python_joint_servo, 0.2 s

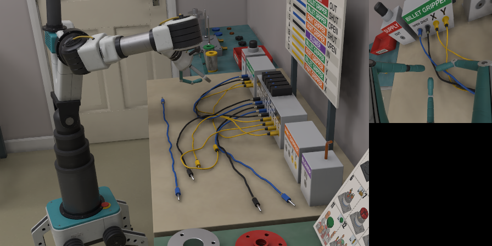R joints 116 41 -110 126 -130 69 65, 599 -83 65, 70 8 -71, -60 -48 -64, 30, tips 0 -21 167, 18 11 167, -18 11 168. Torso joints 251. Base. Camera -250 -1905 877, 33 83 -45, 91 -40 -6
arm.servo_j([2.020, 0.724, -1.922, 2.195, -2.264, 1.213, 1.135])
arm.gripper.move(0.030)
arm.move_thumb(0.000, -0.021, 0.167)
arm.move_index(0.018, 0.011, 0.167)
arm.move_middle(-0.018, 0.011, 0.168)
torso.move(0.251)
base.move(0.000, 0.000, 0.000)

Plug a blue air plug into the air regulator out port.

arm.servo_j([2.075, 0.878, -1.981, 2.207, -2.145, 0.989, 0.876])
arm.gripper.move(0.029)
arm.move_middle(-0.018, 0.010, 0.167)
torso.move(0.249)
